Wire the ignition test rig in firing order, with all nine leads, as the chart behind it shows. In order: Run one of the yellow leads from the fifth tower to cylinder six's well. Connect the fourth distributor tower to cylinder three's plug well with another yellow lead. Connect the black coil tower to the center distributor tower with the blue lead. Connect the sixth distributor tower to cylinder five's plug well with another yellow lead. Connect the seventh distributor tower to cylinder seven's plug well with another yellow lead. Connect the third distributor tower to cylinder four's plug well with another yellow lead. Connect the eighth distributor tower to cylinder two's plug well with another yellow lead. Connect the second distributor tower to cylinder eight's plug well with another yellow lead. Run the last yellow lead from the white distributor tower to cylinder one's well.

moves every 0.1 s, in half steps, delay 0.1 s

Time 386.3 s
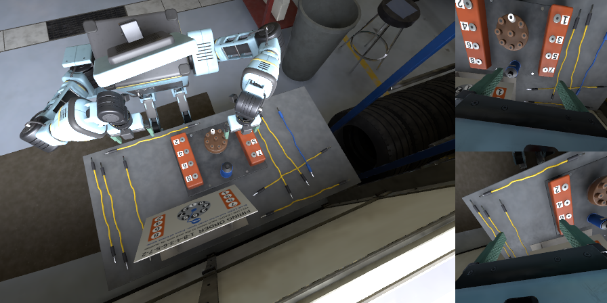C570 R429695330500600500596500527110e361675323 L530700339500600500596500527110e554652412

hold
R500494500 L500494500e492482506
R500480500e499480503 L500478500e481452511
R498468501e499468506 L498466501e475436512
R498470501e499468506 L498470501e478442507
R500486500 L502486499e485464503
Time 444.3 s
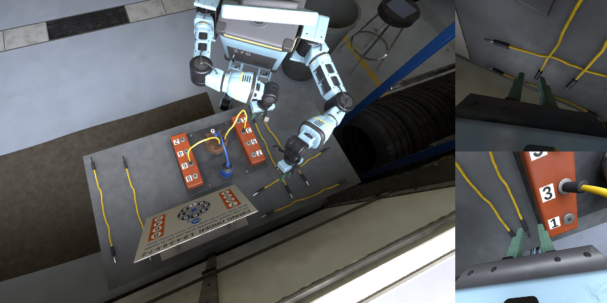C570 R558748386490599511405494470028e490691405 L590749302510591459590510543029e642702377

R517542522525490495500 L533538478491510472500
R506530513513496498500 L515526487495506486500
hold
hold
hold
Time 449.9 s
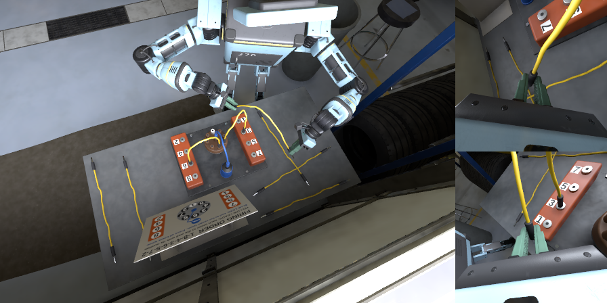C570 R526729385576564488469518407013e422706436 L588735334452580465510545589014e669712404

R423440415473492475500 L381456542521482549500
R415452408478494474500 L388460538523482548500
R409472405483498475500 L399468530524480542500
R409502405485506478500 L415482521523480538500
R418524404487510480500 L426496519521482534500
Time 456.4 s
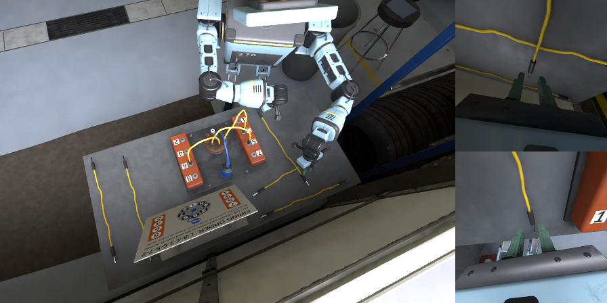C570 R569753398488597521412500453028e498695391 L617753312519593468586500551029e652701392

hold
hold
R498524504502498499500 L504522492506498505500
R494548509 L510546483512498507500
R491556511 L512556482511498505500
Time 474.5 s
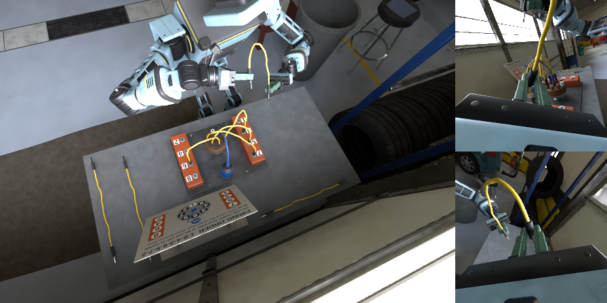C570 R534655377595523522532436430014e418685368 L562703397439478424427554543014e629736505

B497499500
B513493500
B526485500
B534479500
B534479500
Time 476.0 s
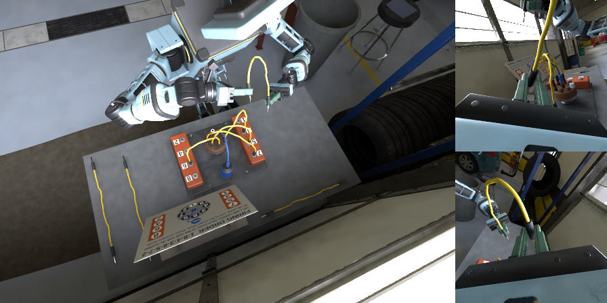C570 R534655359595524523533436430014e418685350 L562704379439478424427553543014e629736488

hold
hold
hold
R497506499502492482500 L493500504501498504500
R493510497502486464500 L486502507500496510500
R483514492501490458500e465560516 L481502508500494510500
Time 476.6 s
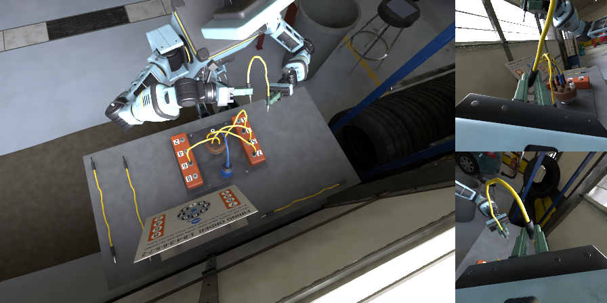C570 R534656359595515526530434431014e416691351 L562704380440477423425551542014e629736488

R475518495499496462500 L478500507500494510500
R472520497498500465500 L478500510501496512500
R470520499500500468500 L478502507501496512500
R464520500498502475500 L478506503501496512500
R459522504496502483500 L474510501502496511500
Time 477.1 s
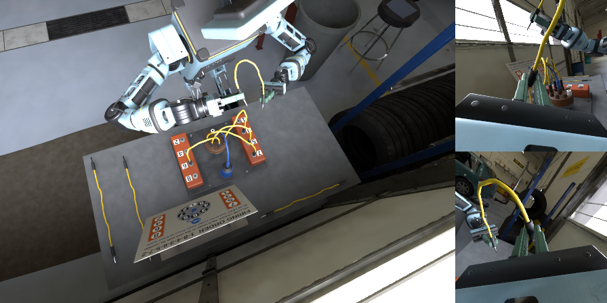C570 R527661358595484528508427432014e406706358 L556704382447471420419543538014e630733486

R456524506495502486500 L473512499504494509500
R456524506497502488500 L474512498504494509500
R455526501500500493500 L471516493506494508500
R454528497503498498500 L468520488507492507500
R453530495 L467522486510492508500
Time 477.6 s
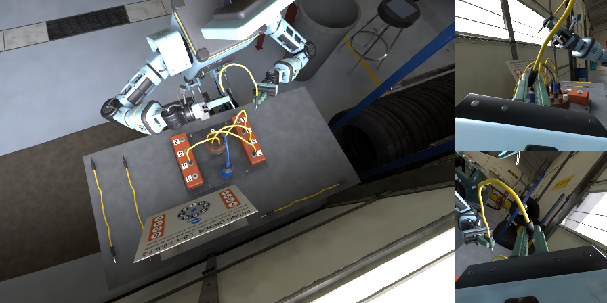C570 R514668359593475527499425434014e395712369 L548708381454470416413534535014e628734479

R452530494504498502500 L467526486512492507500
R449538493510498508500e475534546 L463526484514492507500
R446550491516498516500e480554552 L459528482520490508500
R441558487521500520500e485560556 L454532483526490509500
R438572484527502525500e487558562 L449534482532490507500
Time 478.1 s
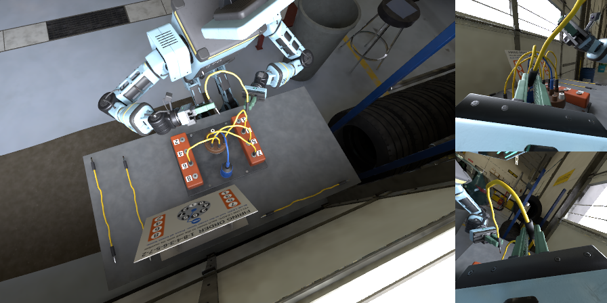C570 R500679357595480526505432427014e389723383 L538716377464480409408523532014e622737465

R433590480535508534500e479540572 L444538478542490505500
R435602472543512541500 L441536470548490503500
R438604462545516542500 L444530463546492500500
R444604453546518539500 L455512451541492496500
R449606446544518533500 L465494437537490497500
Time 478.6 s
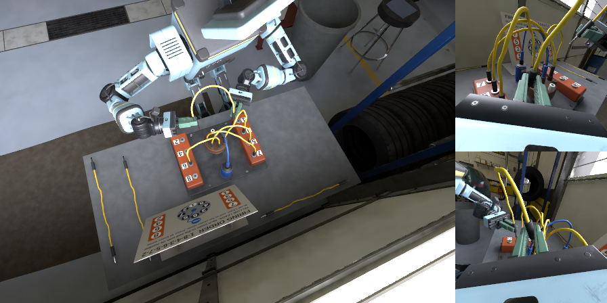C570 R482704349599505512513467407014e381726400 L523724368472515405405508529014e609730441

R453606445538518527500 L469484434529490500500
R459604450532516522500e489480505 L474486440524492503500
R471590464523512516500e493484500 L481498455517496503500
R485570481514508510500 L491512472509498503500
R496542493 L497514488
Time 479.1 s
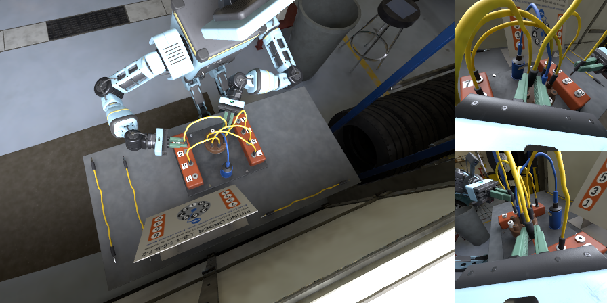C570 R472731337597523503504499400014e379722401 L516723353478537410403501524014e598722428

R499518498 L501508497
R500502500
hold
hold
hold
R499508498 L498510501497500502500
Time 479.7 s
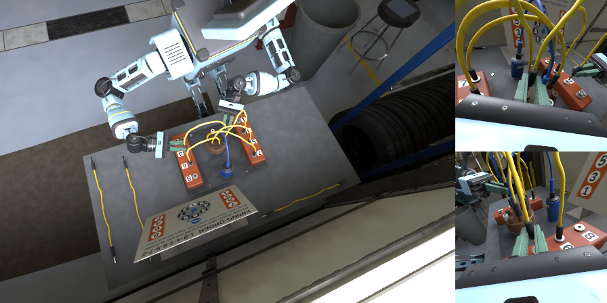C570 R471735336597524503503500400014e379723402 L516724352478537410403500524014e598723428

R497518499 L498520501494500502500
R498522501 L498526501
R500524500 L498526501
R500532500 L500534500502500499500
R498544501501500502500 L500550500506500498500
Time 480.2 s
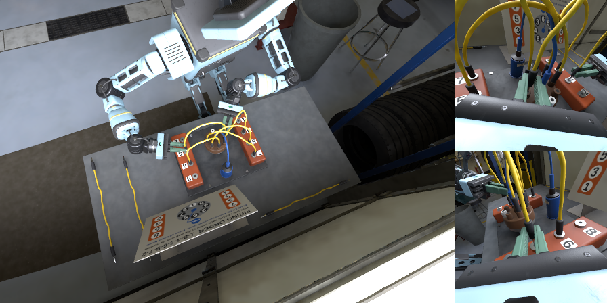C570 R471739337597524503503500400014e380725402 L515729353478534409403501524014e598728431

R500550500501500504500 L501552497507500500500
R502548499502500506500 L500558500509500499500
R502538499502500506500 L500548500
hold
R502522499 L500532500511500498500
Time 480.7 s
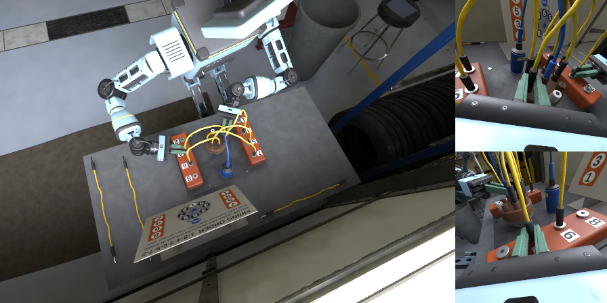C570 R471746337597524502502499400014e381727402 L515735353478533408403501524014e597731432

R502516499502500503500 L499524498
R499508498 L499512498509500499500
R499500498503500501500 L499502498504500499500
R499498498 L500500500
hold
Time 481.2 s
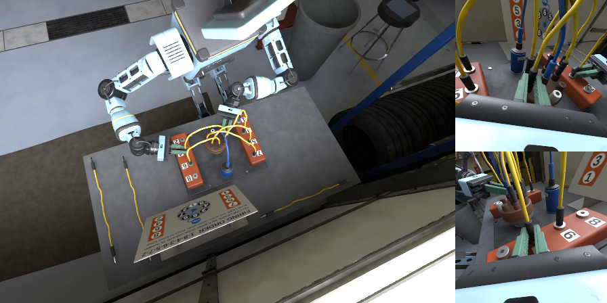C570 R471746336597524502502500400014e381727403 L515735353478534409403500524014e598730432

R500498500500500500500
hold
R500498500500500500514 L500498500500500500515
L500498500500500500509
hold
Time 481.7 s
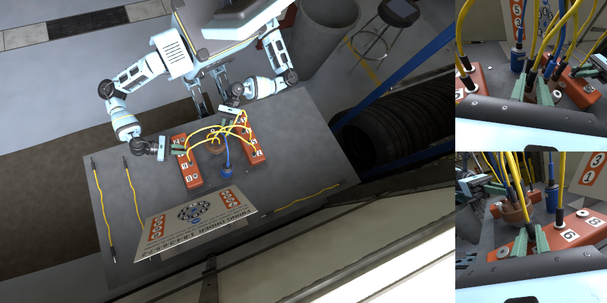C570 R471745336597524502502500400028e381727403 L515735353478535409403500524025e598730432

hold
R494498499 L501498504
R472490495499496498500 L514490531498500504500
R452484487498492497500e497490495 L534482561493502512506
R459490468497484495500 L565492574485504525500
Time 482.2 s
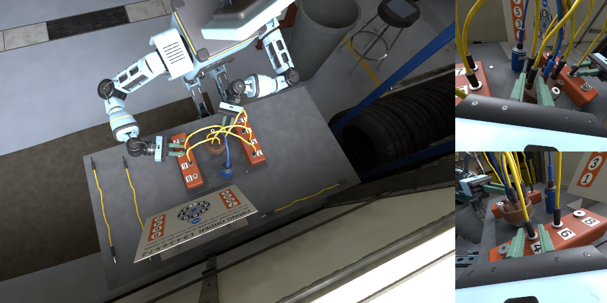C570 R465743335597523505505499400028e380726403 L519733360476532408403497524028e603731436

R480496449496478493500 L592508575479506536500
R491498441492476496500 L605518569478510535500
R495498443489478502500 L606516563478512525500
R492498450488482508500e529460425 L607516558482514512500
R490498456488484511500e528470442 L609516550485516503500
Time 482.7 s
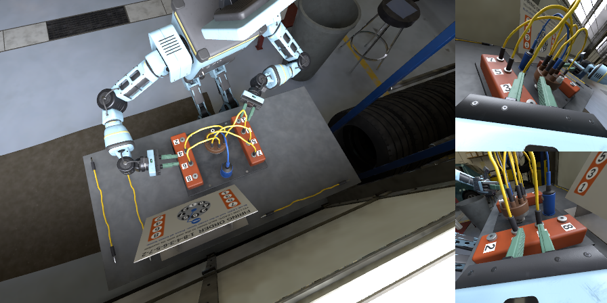C570 R461743321594523523525492404028e388718381 L546736378463507408409479535029e625738478

R491500465490484514500e532488454 L613516542488516496500
R495502472491484516500e534498460 L621514532492516488500
R500500476492486517500e531498464 L624514527496518483500
R501500480492488517500e528496466 L628514524498518482500
R502500484493488514500 L628512532499520484500
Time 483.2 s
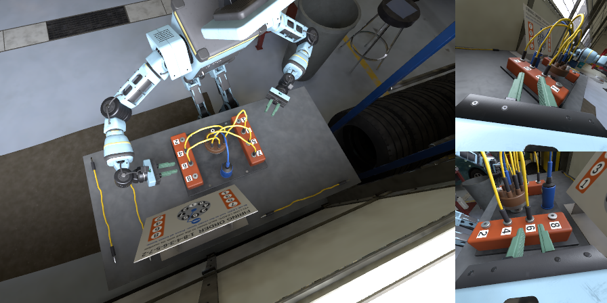C570 R460742313586539533540489409028e396717370 L579740386449507414414492550029e634726505

R501500487495488513500 L626508540502520484500
R502500489495488511500 L617504548500520486500
R502498492496488508500 L612498555498522489500
R501498494495490503500 L593498555496520493500
R499500496497494502500 L574498549493516497500e503482512
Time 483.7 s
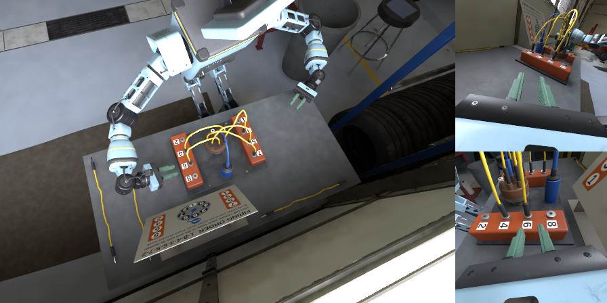C570 R460742310578547540551488415028e403717364 L611740400435512425425502566029e635717516

R499500498498496501500 L543498531496510501500
L515498512
hold
hold
hold
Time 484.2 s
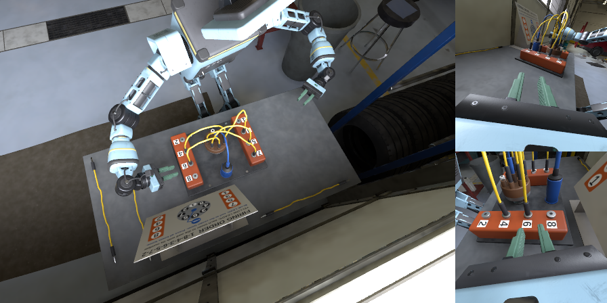C570 R460742310577548541552488416028e404718363 L617740404432511428428503569029e635716516

hold
L500500500 B499501499
B497503490
R500500500 B493508475
B488514459
B484518446
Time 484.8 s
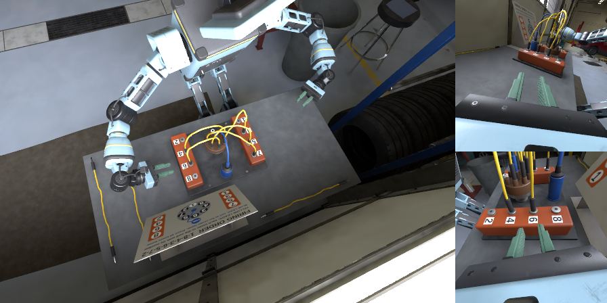C570 R450742317580548536546488412028e398718374 L612740400427511433433503574029e639716511

B481521437
B480523432
B481523432
B482522436
B484519445
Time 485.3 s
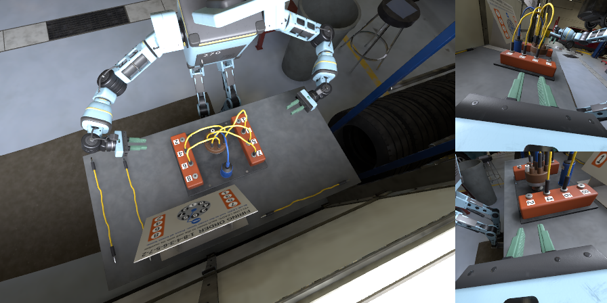C570 R418742349587548515523488403028e381718417 L596740389412511453453503588029e649716489

B488514457
L499500498499500498500 B492509471
B497504487
B502504493
B508509486
